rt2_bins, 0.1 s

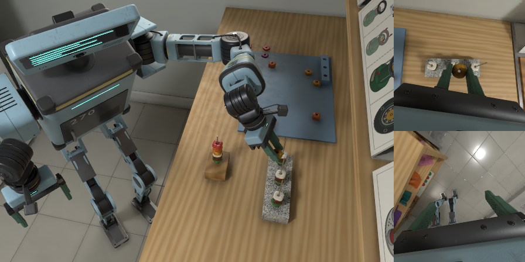R 431 -291 243, 0 0 -100, 0 -100 0, 110. L 669 308 205, 50 27 -82, 47 -88 -1, 31. Base. Camera 1048 -246 1055, -53 38 -76, 62 78 -4

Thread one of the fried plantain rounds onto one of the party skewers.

0 128 128 128 128 128 128 0 141 120 129 128 128 125 202 128 128 128
